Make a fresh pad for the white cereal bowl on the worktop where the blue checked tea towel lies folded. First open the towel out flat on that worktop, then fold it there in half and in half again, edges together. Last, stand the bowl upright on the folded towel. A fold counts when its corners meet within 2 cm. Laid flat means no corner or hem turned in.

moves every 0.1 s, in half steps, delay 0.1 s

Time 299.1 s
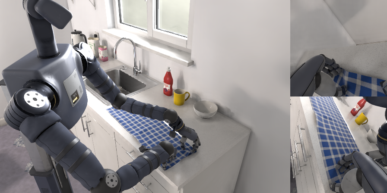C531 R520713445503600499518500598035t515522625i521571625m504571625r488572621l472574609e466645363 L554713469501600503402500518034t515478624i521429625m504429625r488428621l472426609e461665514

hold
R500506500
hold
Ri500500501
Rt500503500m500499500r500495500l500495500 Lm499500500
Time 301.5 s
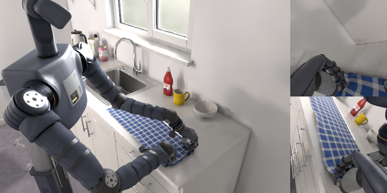C531 R520713445504600500518499598008t516539622i521562624m504562625r488560621l472563609e466645364 L553713468501600503402501518010t516468625i521442625m504444626r488445622l472444609e461665514

Rt500503499i500496499m500498499r500498500l500498500 Lt499498499i500504500m500506499r500505500l500506500
Rm500498500r500498500l501498500 Li500505500m500506499r500505500
Ri500496499 Lm500505500r500504500
Rt500501500 Li500505500
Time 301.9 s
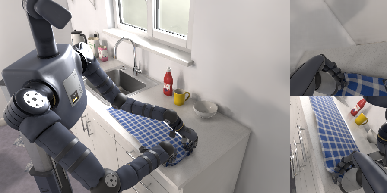C531 R520713445504600500518499598005t516541621i521561624m504561624r488558621l472560609e466645364 L554713468501600503402501518003t516467625i521446625m504450625r488451622l472450610e461665514

Li500505499
Rt500501500 Lt499496499i500503499
Ri500496499m500499500r500499500l500499500 Lt499491498i500502499m500502499
Lt499487497i500503499m500503499
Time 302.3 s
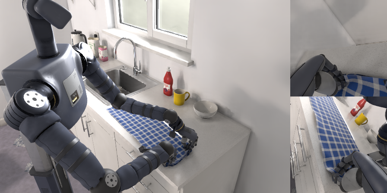C531 R520713445504600500518499598003t516542621i521560624m504560624r488557621l473559609e466645364 L554713468501600503402501518000t517467625i521452625m504453625r488453622l472451609e461665514

Rm500498500 Lt500485495i500504498m500503498
Rt500502500
Lt499488496i499504499
Rr500499500l500499500
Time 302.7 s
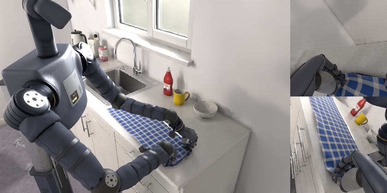C531 R520713445504600500518499598002t516542621i521559624m504559624r488556621l473558609e466645364 L553713468501600503402500518000t517461624i521452624m504455624r488453622l472451609e461665514

Ri500496499
Rt500502499m500498499
Ri500496500r500499500
hold
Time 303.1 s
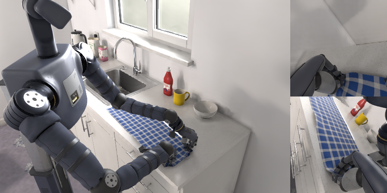C531 R520713445504600500518500598001t516542622i521558624m504558624r488555621l473557609e466645364 L554713468501600503402501518000t516460624i520452625m504455624r488453622l472451609e461665514

hold
Ri500497499l500499500
R501506496t500503499
L500502500
R501504496
Li500505498
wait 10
Lt500493498i500503499m500499501r500498500l500498500
Lt500503500i500493501m500491502r499489501l499491501
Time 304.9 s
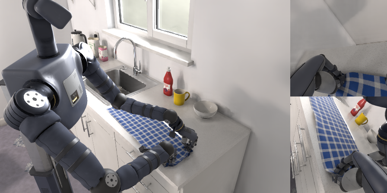C531 R520713445503600500518500598000t516542622i521557624m504558624r488555621l473556609e466645364 L553713468501600503402501518000t516460624i521452625m504455624r488453622l472451609e461665514

Lt499513501i501482501m499480502r499477502l499480501
Lt499517501i501479501m500481501r500484500l500478500
Li500480500m501480500r501492498l501486499
Lt500507500i499485499m501485499r501495498l502494499
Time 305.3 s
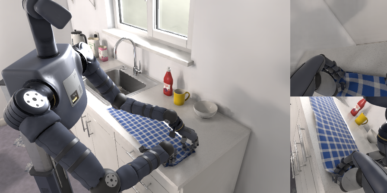C531 R520713445504600500518500598000t516542622i521557624m504558624r488555621l473556609e466645364 L553713468501600503402501518020t515472625i522437625m503438625r487434623l471431610e461665514

Li499489499m501488499
Li500492500
hold
Lt500495500
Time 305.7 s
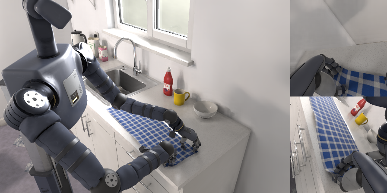C531 R520713445503600500518500598000t516542622i521557624m504558624r488555621l473556609e466645364 L553713468501600503402500518036t515476624i521425624m505424624r488430621l473428609e461665514

Lt501490499i500502501m499502501
Lt501487497i500505500m499503500
hold
Lt500494498i500504500m500503500l500501500
Lt500499500r500501500
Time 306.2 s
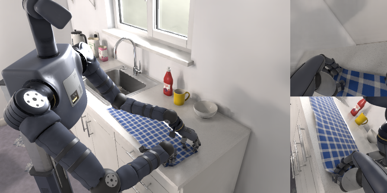C531 R520713445503600500518500598000t516542622i521557624m504558624r488555621l473556609e466645364 L553713468501600503402501518022t516464622i521428625m504426624r488430621l473428609e461665514

Lt500502501i500500501
Lt499504501r500502500l500501500
Lt499504501i500499500
Lt499504501l500502500
L500502502500504502500t500503501
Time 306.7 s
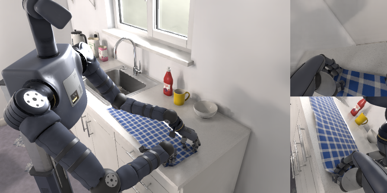C531 R520713445503600500518500598000t516542622i521557624m504558624r488555621l473556609e466645364 L553713468501600503402501518022t515466623i521429625m504428625r488432621l473429609e461665514

L500498502500508502500i500499500
L502492502500514500500t500502501i500499500m500499500
L503484504500520500500
L503480504500526500500
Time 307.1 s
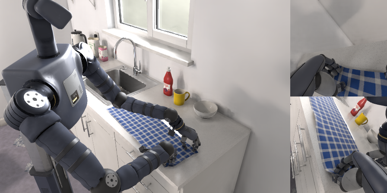C531 R520713445503600500518500598000t516542622i521557624m504558624r488555621l473556609e466645364 L554712469501600503403500526026t515469624i521428625m504428625r488432621l473431609e461664516

L503484504500528500500t500507500i500502500m500502500r500498500l500497500
L503490504500530500500
L505494505500532500500t500506500
L505496507498530500500r500499500
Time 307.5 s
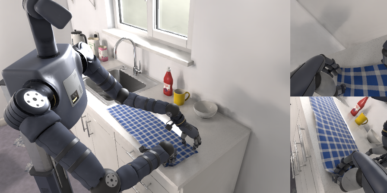C531 R520713445503600500518500598000t516542622i521557624m504558624r488555621l473556609e466645364 L554709470502600504412500547030t515475624i521429625m504429625r488430621l473428609e464661522

L503496506498530500500
L503496506500530500500
L503498504500530500500
L503498504500528500500
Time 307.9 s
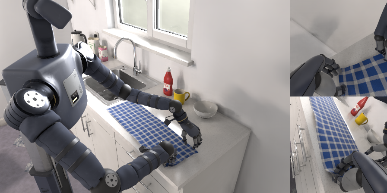C531 R520713445503600500518500598000t516542622i521557624m504558624r488555621l473556609e466645364 L555708471503600503425500566031t515476624i521430625m504430625r488430621l473428609e467658526

L502498502500524502500
L505498503500518502500
L502500502500510500500
L500502500498506500500
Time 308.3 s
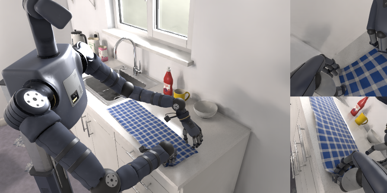C531 R520713445503600500518500598000t516542622i521557624m504558624r488555621l473556609e466645364 L555708472503600502437500577031t515476624i521430625m504430625r488430621l473428609e471655528

hold
L500500500500500500500
hold
L500500500
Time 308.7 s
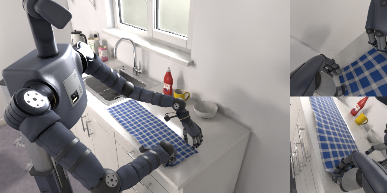C531 R520713445503600500518500598000t516542622i521557624m504558624r488555621l473556609e466645364 L555708472503600502438500578031t515476624i521430625m504430625r488430621l473428609e471654528

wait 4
L502502498t500499500i500499500m500499500
L505504493500502500500t501495499i500501500m500501500
L506506489500504500500t500500501
L506510487500504500500t500497500m500501500
L504516487500506502500t500494499i500503500m500501500
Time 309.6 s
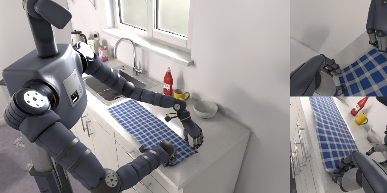C531 R520713445503600500518500598000t516542622i521557624m504558624r488555621l473556609e466645364 L556708471503600502439500579028t515473624i521430625m504430625r488430621l473428609e472654526

L504518489500506502500t500502500i500500501m500500501
L503516493
L502514498t500505501
L500510500
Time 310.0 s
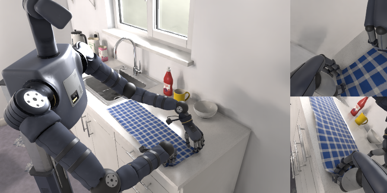C531 R520713445503600500518500598000t516542622i521557624m504558624r488555621l473556609e466645364 L557712468502600502442500581028t515474624i521431626m504430625r488430621l473428609e474654523

L500508500
hold
L500506500500500500500i500499500
hold
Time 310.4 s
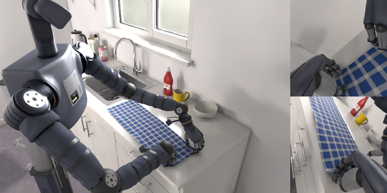C531 R520713445504600500518500598000t516542622i521557624m504558624r488555621l473556609e466645364 L557713468503600501442500581030t515476625i521431626m504430626r488430621l473428609e474654522

hold
Lt500495500i501505500m500505500r500504500l500504500
Lt500494500m500506500l500505500
Li500506500r500504500
Lt500494500i500506500m500506500r500504500l500505500
Lt500494500i500506500m500506500r500504500l500505500
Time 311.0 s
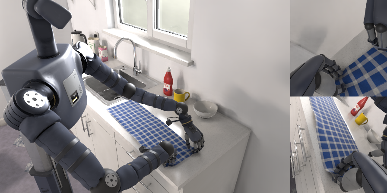C531 R520713445504600500518500598000t516542622i521557624m504558624r488555621l473556609e466645364 L557713468503600501442500581022t515472625i521436626m504436626r488433621l473432610e474654522

Lt500494500i500507500m500506500r500504500l500506500
Lt500493499i500507499m500506499r500504500l500506500
Lt500492499i500508499m500506499r500504500l500506500
Lt500493499i500508499m500506499r500504500l500506500
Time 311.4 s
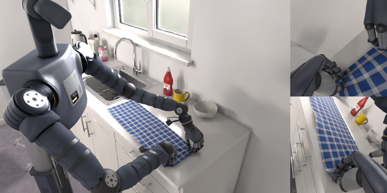C531 R520713445504600500518500598000t516542622i521557624m504558624r488555621l473556609e466645364 L557713468503600501442501581011t515468625i521441626m504442626r488438621l472439610e474654522

Lt500494499m500505500r500505500l500506500
Lt500494500i499507499m500505500r500504500l500506500
Lt500494500i499507499m500506500r500505500l500506500
Lt500498499m500507499r500505500l500505499
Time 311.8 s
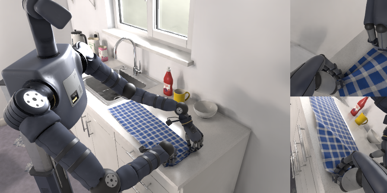C531 R520713445504600500518500598000t516542622i521557624m504558624r488555621l473556609e466645364 L557713468503600501442501581002t515464625i521447626m504447626r488444621l472446610e474654522

Lt501493498m500504498r500508500
Lt501487496i500506498m501504497r500507500
Lt502483495i499508497m501504497
Lt502483495
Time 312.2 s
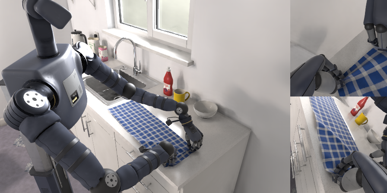C531 R520713445504600500518500598000t516542622i521557624m504558624r488555621l473556609e466645364 L557713468503600501442500581000t515464625i521450625m503449626r488451622l472451609e474654522

hold
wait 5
R502500498 L500504502
R502494498 L500498502
R504486497 L500490502
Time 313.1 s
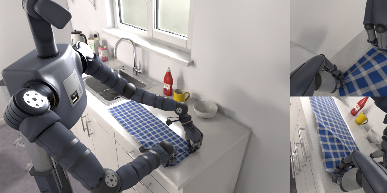C531 R520713445503600499518500598000t516542622i521557624m504558624r488555621l473556609e466645364 L557713468502600501442500581000t514463625i521449626m504449626r488453622l472451609e474654523

R504480497500498500500 L500480502
R502476498 L500472500
R502474498500498500500 L502470498
R502472498500496500500 L502472498
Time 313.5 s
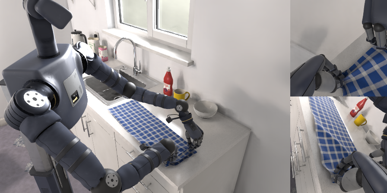C531 R521709444503600499517500599000t516542622i521557624m504558624r488555621l473556609e467644362 L557708468502600502442500581000t514462625i521449626m504450625r488453622l472451609e474653524

R502472498 L502476498
R504476497 L504480499
R502480498500498500500 L504484499
R500486498 L502486500
